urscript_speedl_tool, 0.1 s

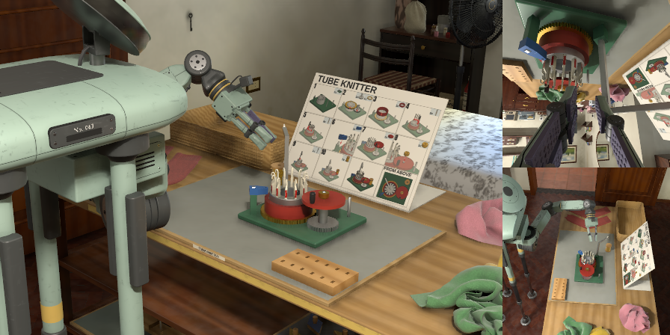R 42 573 1776, 69 61 -39, 49 0 87, 23. Base. Camera 763, 0 34 94, 100 -1 0

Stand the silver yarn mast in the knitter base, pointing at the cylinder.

speedl(in_tool([-0.055, 0.024, -0.049, 0.79, 1.03, 0.93]), a=5)
rq_move(205)
set_base([0.000, 0.000, 0.00])
